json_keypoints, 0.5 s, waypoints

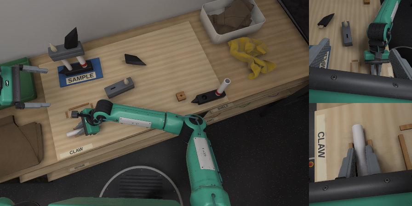R 410 266 35, -25 67 -70, 93 36 1, 20. L 487 292 346, 23 -76 -61, -97 -20 -12, 110. Base. Camera 213 -83 1002, 33 1 -94, 3 -100 0
{"right": {"points": [440.5, 186.1, 118.7, 391.8, 258.9, 34.4, 428.7, 273.2, 34.6]}, "left": {"points": [459.0, 382.6, 419.8, 423.9, 278.6, 338.6, 550.2, 305.0, 354.3]}, "base": [0.0, 0.0, 0.000]}

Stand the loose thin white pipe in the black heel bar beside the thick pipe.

{"right": {"points": [439.1, 151.1, 166.0, 412.7, 230.7, 79.7, 431.2, 237.6, 82.7]}, "left": {"points": [459.4, 383.0, 419.5, 424.3, 279.0, 338.4, 550.6, 305.4, 354.1]}, "base": [0.1, 0.2, 0.000]}
